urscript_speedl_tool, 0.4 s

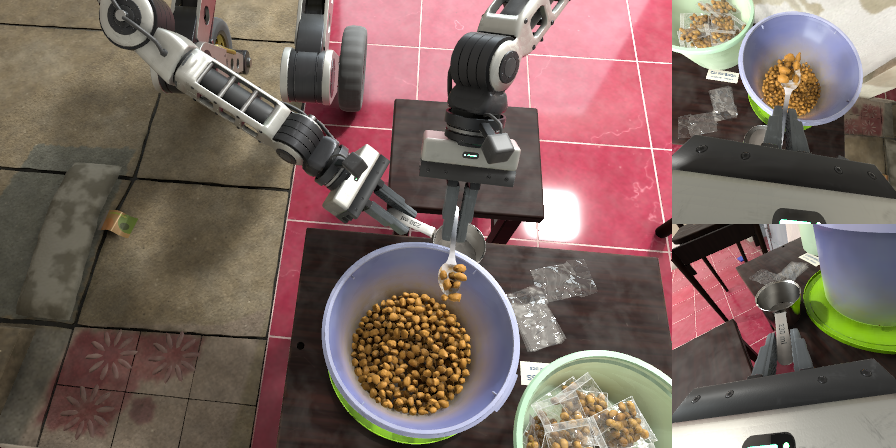R 90 768 362, 78 47 -42, -47 0 -88, 20. L 138 632 282, -9 74 -66, -99 2 16, 7. Camera 1176, -2 91 42, 100 2 0

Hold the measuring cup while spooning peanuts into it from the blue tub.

speedl(in_tool([0.000, 0.000, 0.000, 0.00, 0.00, 0.00]), a=5) # right
rq_move(231) # right
speedl(in_tool([-0.161, -0.031, -0.086, 0.09, 0.09, -0.23]), a=5) # left
rq_move(255) # left
